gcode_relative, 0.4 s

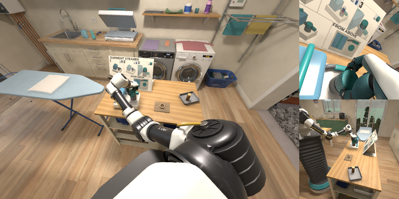R 583 -285 135, 1 1 -100, 41 -91 0, 42, tips 16 18 124, 25 74 125, 6 76 125, -10 42 56, -22 42 51. Base. Head -38 49. Camera 54 -50 696, 52 -40 -76, -61 -79 0

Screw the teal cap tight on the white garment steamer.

G91 G1 X0.4 Y-0.8 Z0.5 A-0.1 B0.0 C-35.2 S27.2
M100 (thumb) -1.8 -15.9 9.2
M100 (index) 0.9 9.3 3.8
M100 (middle) 0.3 9.6 4.8
